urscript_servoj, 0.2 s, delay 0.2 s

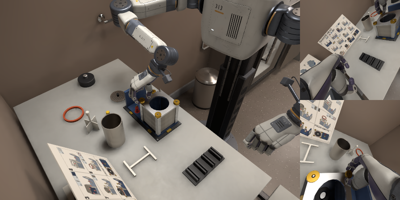R joints 85 28 -100 113 49 -99 119, 518 -101 1034, 1 0 -100, 84 -55 1, 21, tips 14 28 124, 24 63 125, 6 64 126, -10 43 56, -22 42 51. L joints 84 94 -87 125 86 -50 4, 433 354 1098, 0 0 -100, -88 48 0, 20, tips 17 -23 106, 17 -72 108, 6 -44 74, -10 -40 66, -22 -39 59. Torso joints 811. Base. Camera 907 404 1678, -46 -53 -71, -73 68 -3
servoj([1.4905, 0.4930, -1.7402, 1.9694, 0.8536, -1.7296, 2.0729]) # right
rq_move(200) # right
set_thumb([0.014, 0.028, 0.124]) # right
set_index([0.024, 0.063, 0.125]) # right
set_middle([0.006, 0.064, 0.126]) # right
set_ring([-0.010, 0.043, 0.056]) # right
set_little([-0.022, 0.042, 0.051]) # right
servoj([1.4577, 1.6443, -1.5239, 2.1877, 1.5042, -0.8698, 0.0625]) # left
rq_move(202) # left
set_thumb([0.017, -0.023, 0.106]) # left
set_index([0.017, -0.072, 0.108]) # left
set_middle([0.006, -0.044, 0.074]) # left
set_ring([-0.010, -0.040, 0.066]) # left
set_little([-0.022, -0.039, 0.059]) # left
set_torso([0.811])
set_base([0.000, 0.000, 0.0000])

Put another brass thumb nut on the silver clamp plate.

servoj([1.4898, 0.4927, -1.7402, 1.9671, 0.8576, -1.7262, 2.0671]) # right
rq_move(153) # right
set_thumb([0.015, 0.021, 0.124]) # right
set_index([0.024, 0.073, 0.125]) # right
set_middle([0.006, 0.075, 0.125]) # right
set_ring([-0.010, 0.041, 0.061]) # right
set_little([-0.022, 0.040, 0.055]) # right
servoj([1.4579, 1.6439, -1.5236, 2.1883, 1.5035, -0.8705, 0.0638]) # left
set_middle([0.006, -0.043, 0.073]) # left
set_little([-0.021, -0.039, 0.059]) # left
set_base([0.000, 0.000, 0.0003])
